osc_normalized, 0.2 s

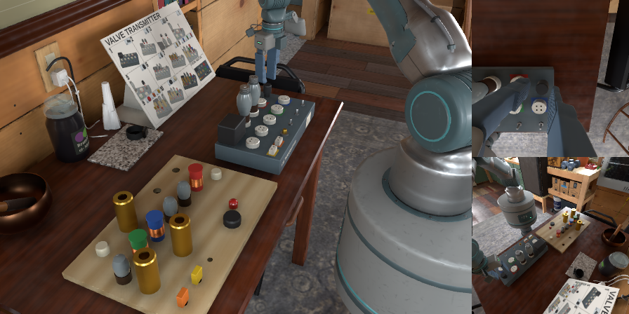R 615 -347 120, 0 0 -100, -7 -100 0, 36. Camera -32 694 696, 48 -64 -59, -80 -60 0

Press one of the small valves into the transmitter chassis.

[-0.017, 0.046, 0.305, 0.001, 0.000, 0.028, 0.19]
